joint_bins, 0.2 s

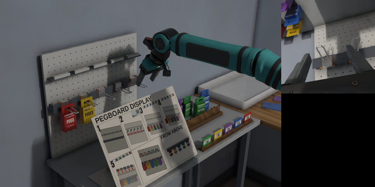R joints -15 3 85 -4 61 8, 780 177 1094, 50 8 -87, -14 99 0, 72. Camera -416 1041 1672, 75 -53 -40, -57 -82 0

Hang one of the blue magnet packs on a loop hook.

143 125 134 137 125 111 168
